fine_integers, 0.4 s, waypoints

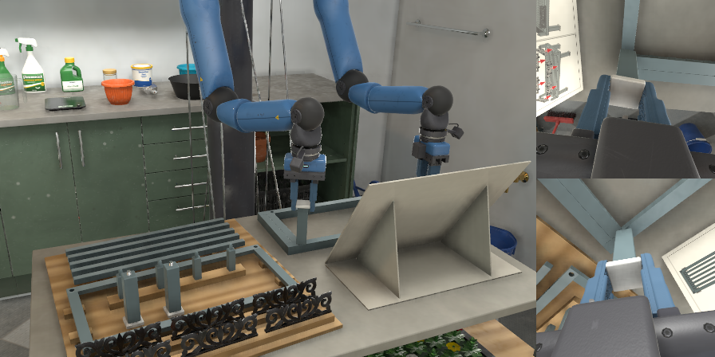R 503 -142 977, 0 0 -100, 62 79 0, 33. L 566 213 982, 1 -1 -100, -96 27 -1, 33. Base. Camera 1412 -827 1492, -78 50 -37, 53 85 2
50252,-14201,97694,10234,29649,9,3327,56631,21295,98171,-18949,24977,-198,3330,0,0,0

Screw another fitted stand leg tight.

50325,-14225,97708,10286,29630,11,31,56587,21273,98296,-13690,28240,-225,5530,63,13,-5
